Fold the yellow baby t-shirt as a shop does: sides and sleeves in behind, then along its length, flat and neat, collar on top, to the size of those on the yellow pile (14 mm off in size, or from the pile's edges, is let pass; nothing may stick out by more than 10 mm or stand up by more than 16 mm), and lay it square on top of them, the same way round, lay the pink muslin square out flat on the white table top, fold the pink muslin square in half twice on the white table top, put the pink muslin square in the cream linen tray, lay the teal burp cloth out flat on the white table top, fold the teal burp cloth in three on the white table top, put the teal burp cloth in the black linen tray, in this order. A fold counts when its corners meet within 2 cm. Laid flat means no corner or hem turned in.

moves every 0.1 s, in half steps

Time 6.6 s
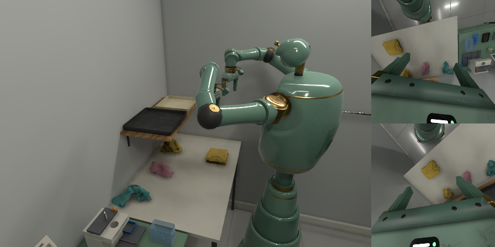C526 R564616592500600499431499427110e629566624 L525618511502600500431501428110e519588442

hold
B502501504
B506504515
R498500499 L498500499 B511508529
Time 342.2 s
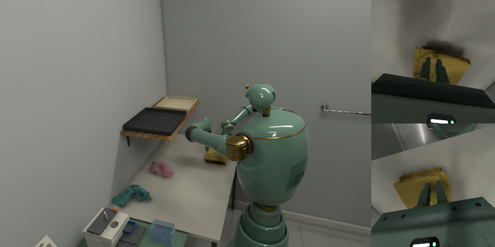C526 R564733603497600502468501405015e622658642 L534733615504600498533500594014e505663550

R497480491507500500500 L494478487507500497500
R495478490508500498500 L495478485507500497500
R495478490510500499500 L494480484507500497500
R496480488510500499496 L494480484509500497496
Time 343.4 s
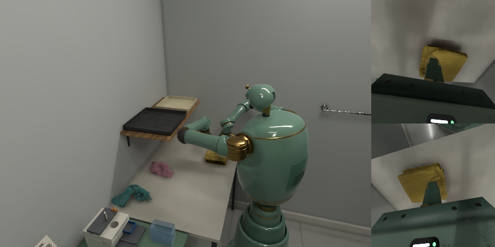C526 R561724599498599514468513406000e614650638 L531724609508599511533487594000e494659538

B500500503
B499501513
B497502527
B495502541
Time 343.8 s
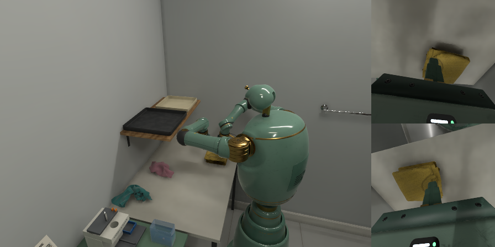C526 R557724595497599514473512405000e609650637 L527724603508599511528487595000e494659533

B494503553
B493503562
B492503569
B491504574
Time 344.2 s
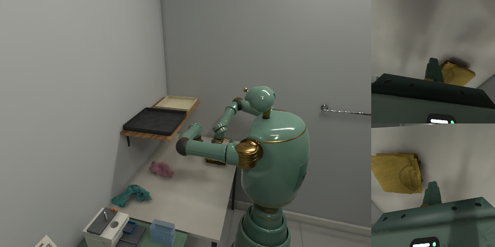C526 R544724580495599513491512401000e589650631 L513724582505599512509487599000e494659508

B491504576
B492504574
B492504568
B493503560
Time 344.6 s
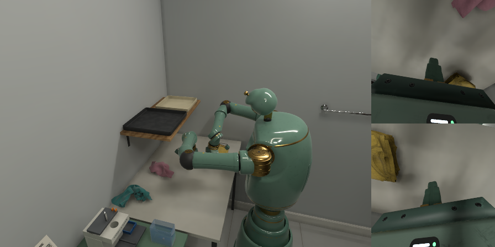C526 R534724559492599512512513402000e566650619 L503724555503599513488487598000e499659479

B494502550
B496502538
B498502524
hold
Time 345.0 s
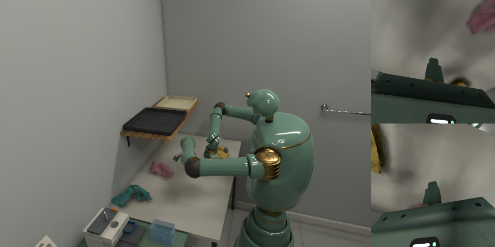C526 R530724549491599511522513403000e555650611 L500724542501599514479487597000e505659463

hold
hold
hold
hold
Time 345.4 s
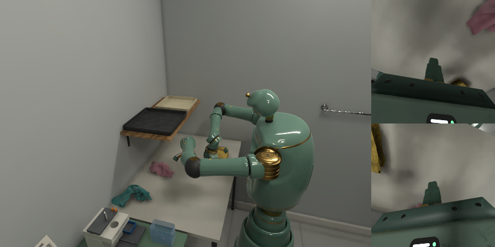C526 R530724550491599511522513403000e554650610 L500724542501599513479487597000e505659463

R497500505499506502500 L499500494499496502500
R495500511498510503500 L498500489499492502500
R494500513498514503500 L496500483499490502500
R494500513496516502500 L493502481498490503500
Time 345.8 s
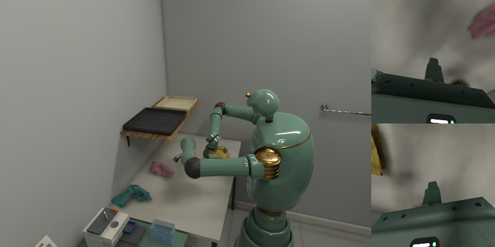C526 R529724552490599510514511402000e555650612 L499725540499599513474488596000e505658461

R490502515495518504500 L492502478498488503500
R491502518495520504500 L491502477498486503500
R490502520496520507500 L492502476498486503500
R488502518496520507500 L492502476497486505500
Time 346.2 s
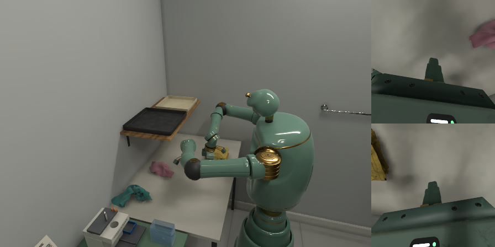C526 R527725556487599508499508400000e558652616 L497725535496599511465488593000e505657458

R488502518494522506500 L490504475497484505500
R486502522494524506500 L490504475495484504500
R486502522496524507500 L492504476495484504500
R486502522496522507500 L492502476497482505500
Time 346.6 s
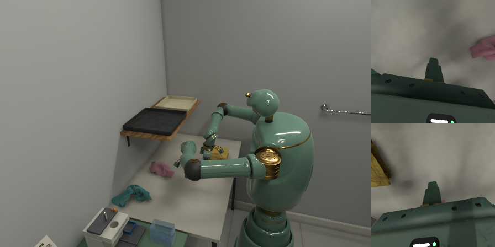C526 R524725560485599507483504402000e561654620 L495726530492599507455490589000e505656455

R484502521494522506500 L492502476498482503500
R483502522495524504500 L492504478498484503500
R486502522495522504500 L492504483497484505500
R484500521496522507514 L494502484497484505500
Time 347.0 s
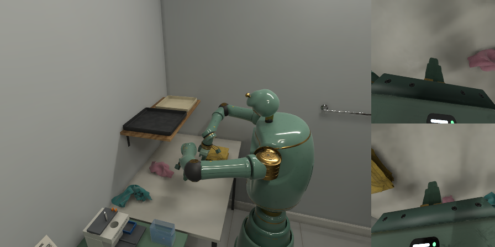C526 R520726565482598505465499406003e563656623 L493727526487599504443489582000e505655452

R483500522496520509507 L496502488500484504500
R480502523495520511495 L497502491504484505514
R479502522497520512500 L494504491507484504508
R476502523497520512504 L493504493507484504500
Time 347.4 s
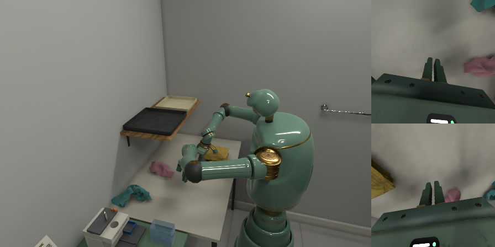C526 R516727569476597506453494412008e566658626 L492728524484599505435486575006e505655450

R475502524496520514500 L491504492507482504500
R474502526496520514503 L492502495507480507506
R471500526497520512500 L492502495507480507500
R469500525497520512504 L490504493507482504500
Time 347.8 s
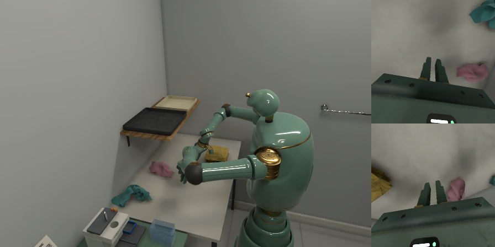C526 R510727575468595507441486420014e568660628 L490729523479597507426479564012e505655448

R469502525496520514500 L490504493507482504500
R471502526496520514504e510520507 L489502495507480507506
R471502526497518512500 L491502496507480507500
R469502525497518512504 L491504496507482504500
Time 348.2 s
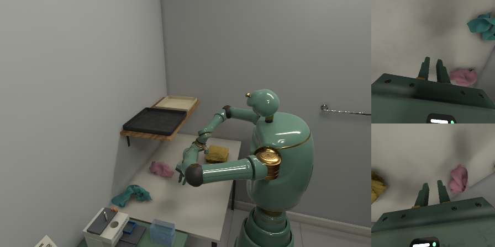C526 R503728581460591510431478431026e570663629 L487730522473596509418472550018e505656446

R469502525497518512500 L491504496507484504500
R470502524497518512504 L491502496506484506506
R471502522497518512500 L493502496506484506500
R470502521497518512500 L493502496507486504506
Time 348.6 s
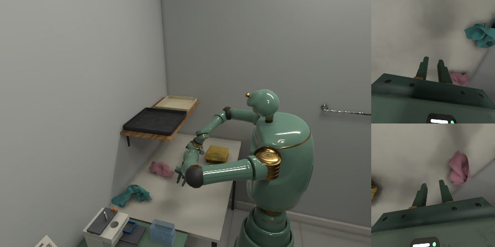C526 R497729585455588513425471440030e571666629 L485731521469595510414468540024e505657445

R470502521494516513500 L492502497505488503500
R468504520494514513500 L494502498505488503500
R467504522494514513500 L496500500502490504500
R467504522493514515500 L497500498502492504500
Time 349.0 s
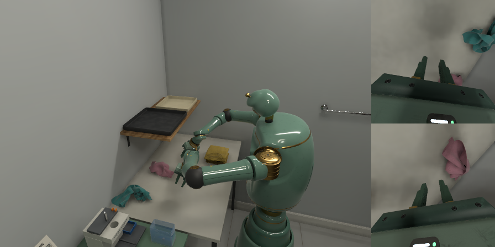C526 R489730591448584515422460452030e571669628 L484731521465593510412464531030e505658445

R467504522491514513500
R465504520493514515500
R465506520494514513500
R465506520494514513500
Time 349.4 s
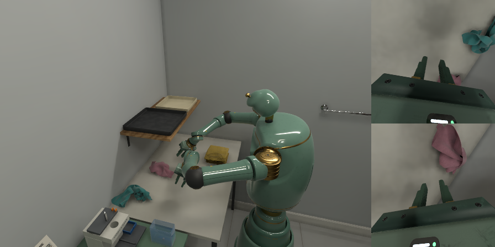C526 R481731595442580517422451463030e571673627 L483731520465593510412463530030e506658445

R466506519494514513500
R468504517494512513500
R470504517492510512500
R471504515493510510500e492502490
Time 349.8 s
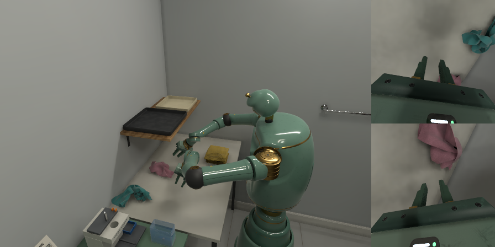C526 R474732599437575518423442472030e570677625 L483731520465593510412463530030e505658445

R475504513496510509500
R478504512497510508500
R485504509496506507500
R487502509497504505500
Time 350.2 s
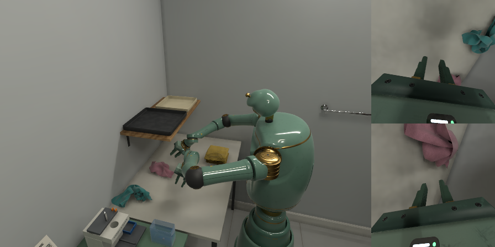C526 R470734601434573520425438479030e568677623 L483731520465593510412463530030e506658445

R494500506500504504500
R497498501
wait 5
R501498498
hold
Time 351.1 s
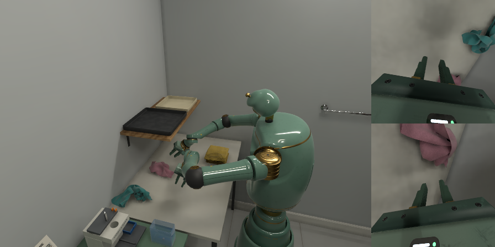C526 R469734602434572521425437480030e568678622 L483731520465593510412463530030e506658445

hold
R499496494
R495496490
R491494485499500502500e488492492
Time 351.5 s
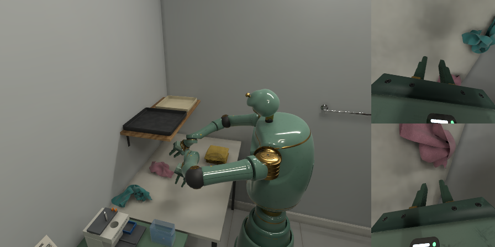C526 R468733600433572521425437480030e567678621 L483731520465593510412463530030e506658445

R489494484
R489494484499502502500
R490494482499502502500e485492486
R488492478498502503500
